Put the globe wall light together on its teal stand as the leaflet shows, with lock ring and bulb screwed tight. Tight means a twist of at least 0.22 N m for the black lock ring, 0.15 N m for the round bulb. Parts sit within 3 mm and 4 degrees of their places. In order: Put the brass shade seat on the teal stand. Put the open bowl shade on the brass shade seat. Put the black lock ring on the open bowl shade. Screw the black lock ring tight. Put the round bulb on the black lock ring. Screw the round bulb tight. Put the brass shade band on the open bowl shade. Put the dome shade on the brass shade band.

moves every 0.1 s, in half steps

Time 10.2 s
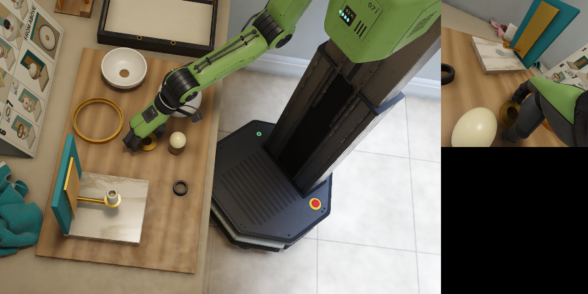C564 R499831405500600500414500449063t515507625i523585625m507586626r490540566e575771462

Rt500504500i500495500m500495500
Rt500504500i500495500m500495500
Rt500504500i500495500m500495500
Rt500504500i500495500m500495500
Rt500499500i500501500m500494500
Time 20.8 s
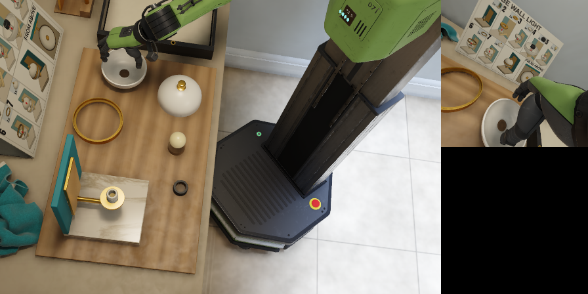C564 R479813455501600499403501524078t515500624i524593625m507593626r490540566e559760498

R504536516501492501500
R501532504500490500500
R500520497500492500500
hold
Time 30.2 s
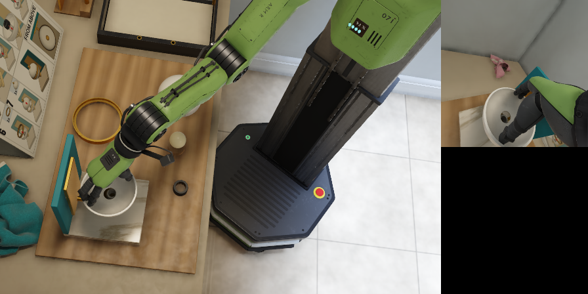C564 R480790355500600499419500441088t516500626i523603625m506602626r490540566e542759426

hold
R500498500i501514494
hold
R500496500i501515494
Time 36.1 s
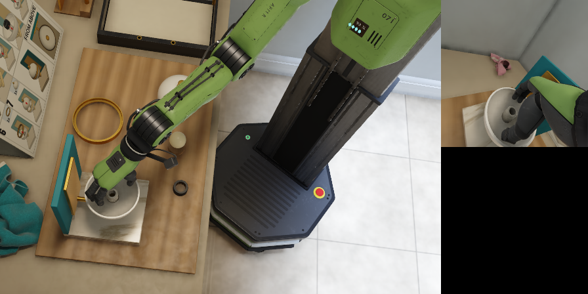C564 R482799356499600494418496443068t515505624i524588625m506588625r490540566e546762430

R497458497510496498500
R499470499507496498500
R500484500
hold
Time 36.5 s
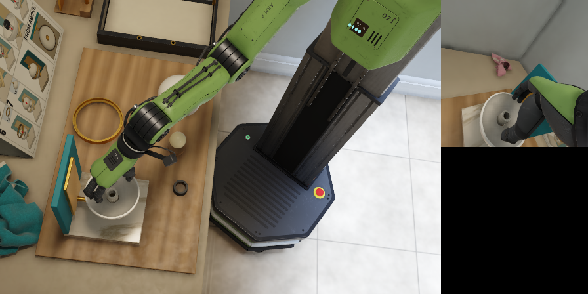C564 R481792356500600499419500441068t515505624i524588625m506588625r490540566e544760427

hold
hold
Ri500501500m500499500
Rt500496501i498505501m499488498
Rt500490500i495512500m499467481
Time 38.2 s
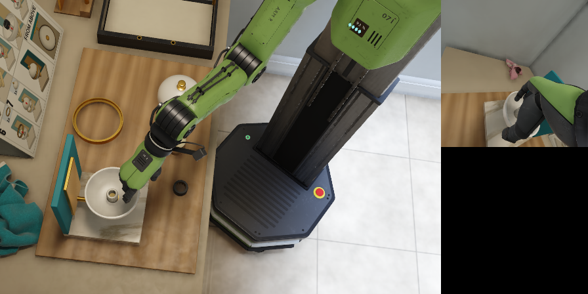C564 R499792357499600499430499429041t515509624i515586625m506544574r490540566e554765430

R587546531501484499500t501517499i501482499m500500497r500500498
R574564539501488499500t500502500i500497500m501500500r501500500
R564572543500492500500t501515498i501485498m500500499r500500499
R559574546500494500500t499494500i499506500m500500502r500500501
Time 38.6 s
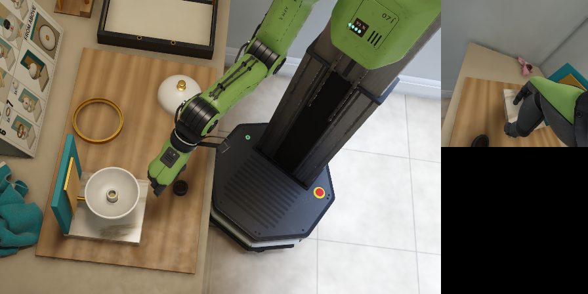C564 R514805365500600500436499423023t516521624i516573625m506544573r490540565e568770440

R553570543500496500500
R543564536m500500501
R529558525500498500500
R516552513
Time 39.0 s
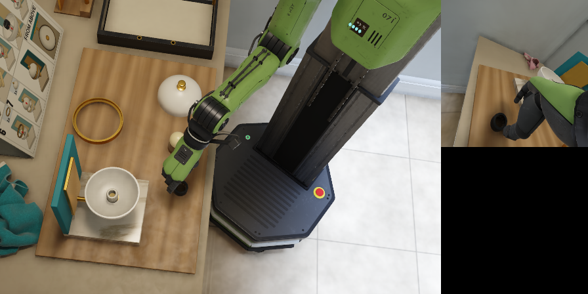C564 R521818372500600500437499422036t515512624i515582625m506544574r490540566e578772449

R507544504
R504536501
R501524501
R500512500
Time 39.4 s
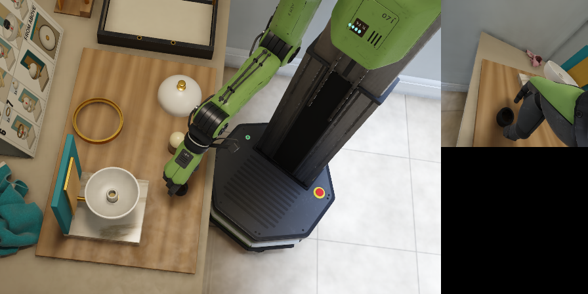C564 R522824372500600500437500422036t515512624i515582625m506544574r490540566e579772450

hold
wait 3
R503502500
R504506499
R504510499
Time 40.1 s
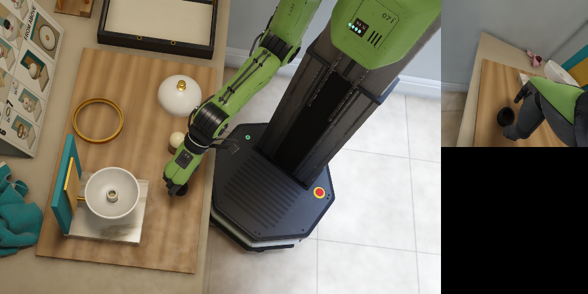C564 R522825372500600499437499422036t515512624i515582625m506544574r490540566e579772450

R504512499500498500500
R504512499
R503512500
R500512500
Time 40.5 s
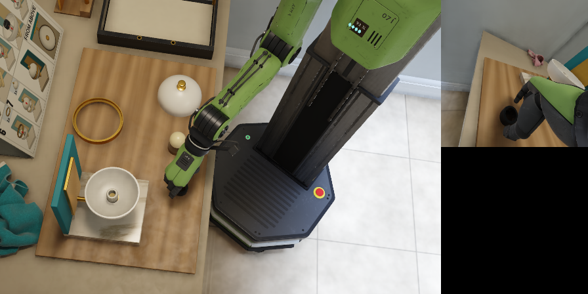C564 R523827372500600499438499421036t515512624i515582625m506544574r490540566e579772450

R500512500
R500510500
R500510500
R501510499
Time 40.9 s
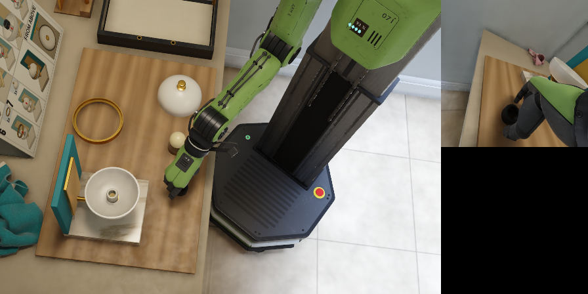C564 R523830372500600499438499421036t515512624i515582625m506544574r490540566e579772450

R501508499
hold
hold
Rt500502500i500499500
Rt500506500i500495500
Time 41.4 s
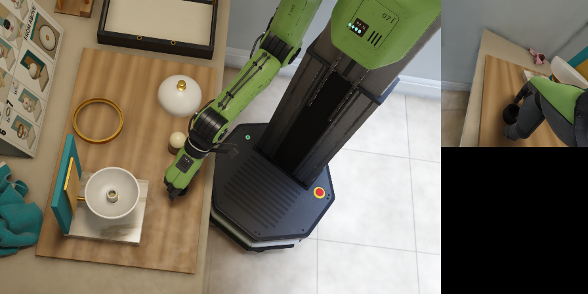C564 R523831372500600499438499421035t515513624i515581625m506544574r490540566e579772449

hold
Rt500505500i500495500
Rt500504500i500495500
Ri500495500
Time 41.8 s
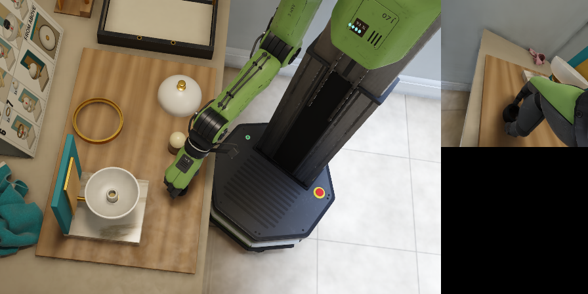C564 R523831372500600499438499421025t515519624i515574625m506544574r490540566e579772449

Rt500503500i500495500
Rt500504500i500495500
Rt501500500i499500500
Rt500503499i500496499
Rt501508499i501492499m500500497r500500498
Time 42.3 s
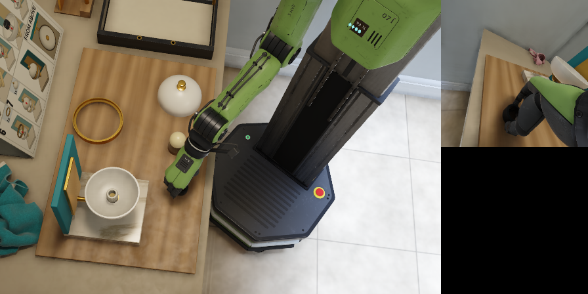C564 R523831372500600499438499421023t515520624i515572625m506544574r490540566e579772449

Rt501511498i502489498r500500497
Rm500500497r500500497
Rt500512498i501488497m500500497r500500497
R499486499m500500497r500500497
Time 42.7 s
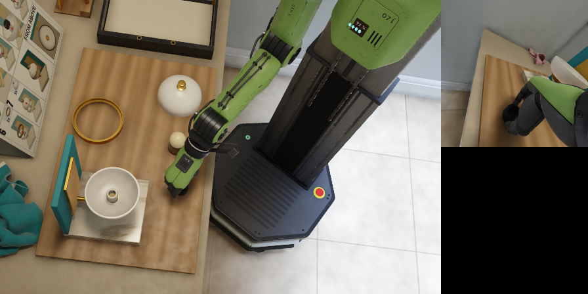C564 R523831372500600499438499421021t515521624i516571625m506544570r490540562e579772449

R496466496m500500497r500500497
R488446483t501512498i501489498m500500497r500500497
R481438468
R470436448501498499500m500500497r500501498
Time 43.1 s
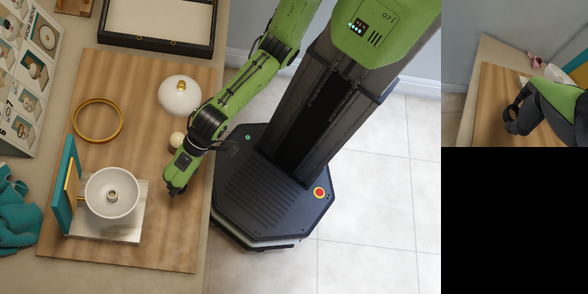C564 R521821369500600499438499421021t514521624i515571625m506544566r490540559e577772447

R461438431501496499500
R457434421500494500500
R458430420500494500500m500501498r500501499
R461424426500494500500
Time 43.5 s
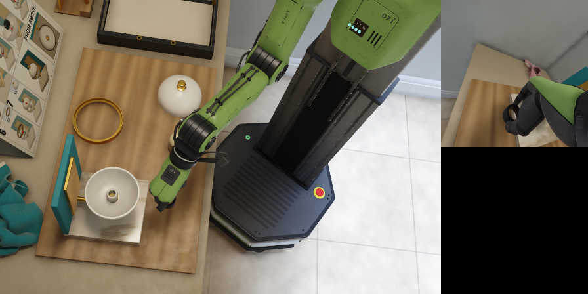C564 R513808354500600500441500419021t514521624i515571625m506544564r490541557e568769432

R465420430
R471422438500496500500r500501499
R474432447500496500500
R480448461499496501500
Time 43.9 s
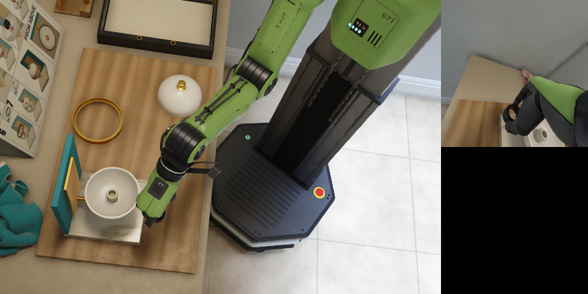C564 R506793341501600500444500417022t514521624i515571625m506545563r490543556e559762418

R488464475
R496480487500498500500
hold
hold
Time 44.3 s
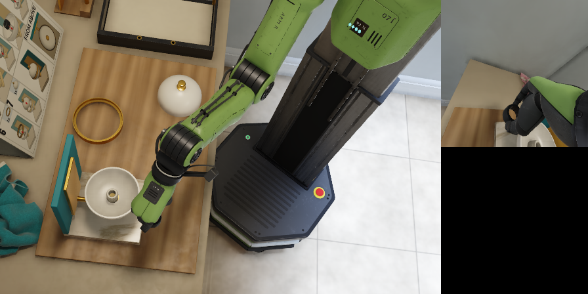C564 R505788337500600500445500417022t514521624i515571625m506545563r490543556e557760414

R500500500
B500500494
B500500479
R499500501 B500500460
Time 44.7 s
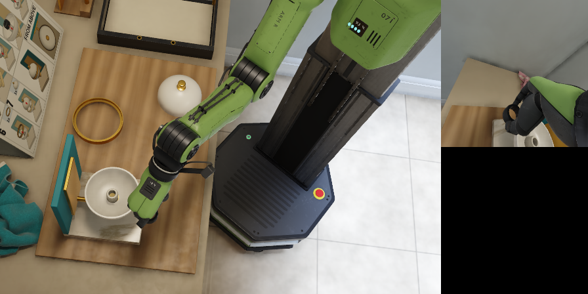C564 R501788341500600500442500419022t514521624i515571625m506545563r490543556e556760416

B500500445
R499500504 B500500440
B500500446
B500500461
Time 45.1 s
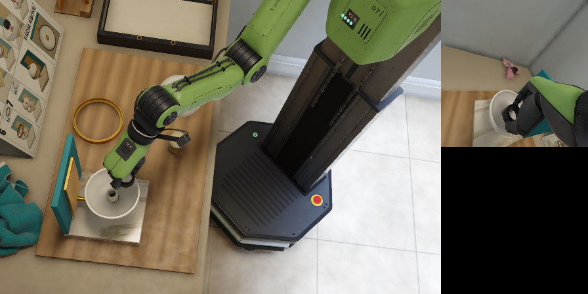C564 R487788363500600500430500429022t514521624i515571625m506545563r490543556e553760427

B500500480
R501500496
hold
hold
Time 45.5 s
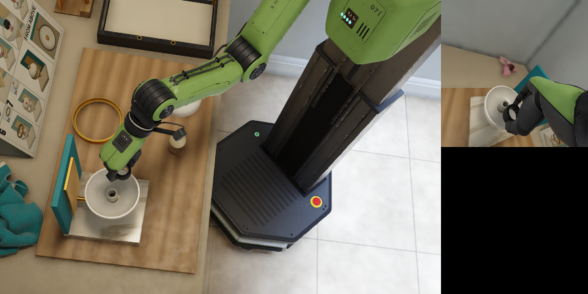C564 R486788365500600500428500430022t514521624i515571625m506545563r490543556e553760429

hold
hold
R488508483
R477516466500498500500
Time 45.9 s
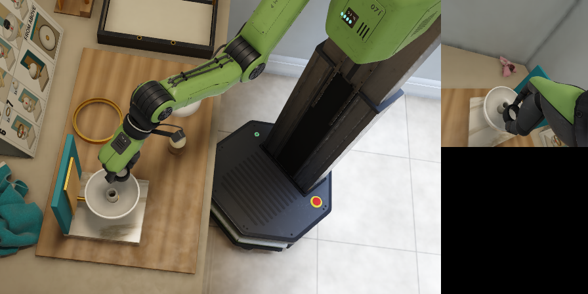C564 R485789363500600499429500430022t514521624i515571625m506545563r490543556e552759428

R471524455500496500500
R473526457
R481526471
R493522487
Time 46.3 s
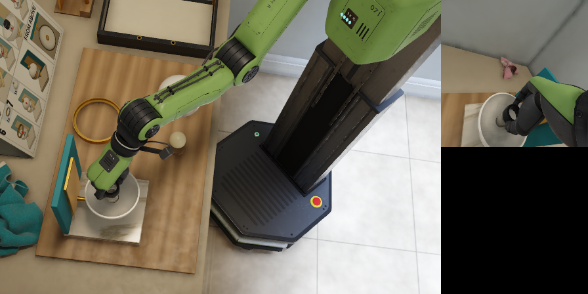C564 R480794356501600500430500429021t514521624i515571625m506545563r490543556e547754423

R500514500
R501506501
hold
hold
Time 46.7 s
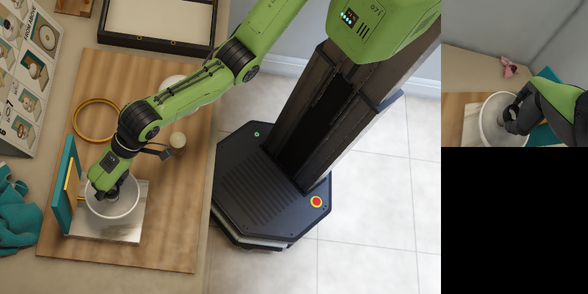C564 R480795356500600499430500429021t514521624i515571625m506545563r490543556e548754423

hold
hold
R501502499
R503506497500498500500
R503510497
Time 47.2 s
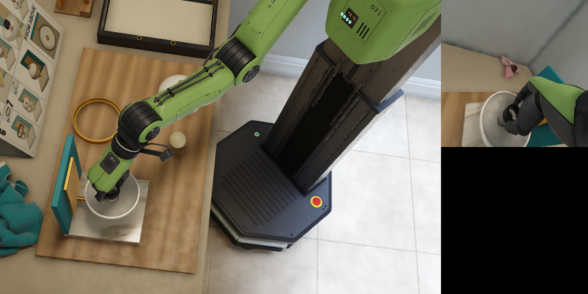C564 R480796355500600500430500428021t514521624i515571625m506545563r490543556e548754423

R503512497
R503512500
R501512499
R500512500
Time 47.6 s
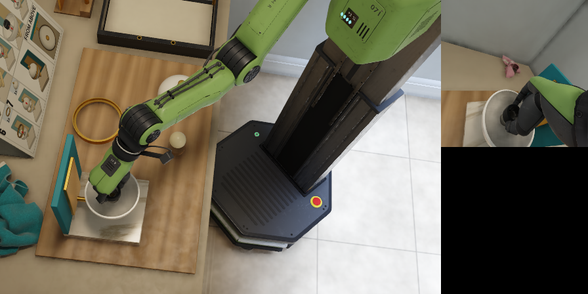C564 R480799355500600500430500428021t514521624i515571625m506545563r490543556e548754423

R499510499
R500510500
R500512500
R499514501
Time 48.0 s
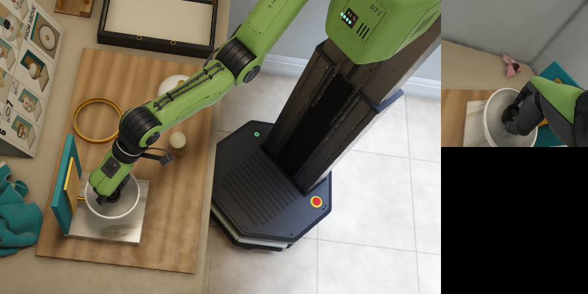C564 R480801355500600500430500428021t514521624i515571625m506545563r490543556e548754423

R499512501
R500510500
R500512500500500500500
R500514500
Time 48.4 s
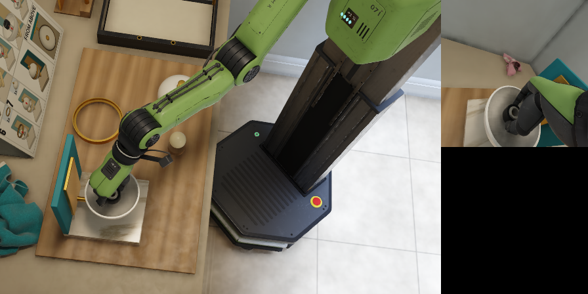C564 R480804355500600500430500428022t515521624i515571625m506545563r490543556e548754423

R500512500
R500500500
hold
hold
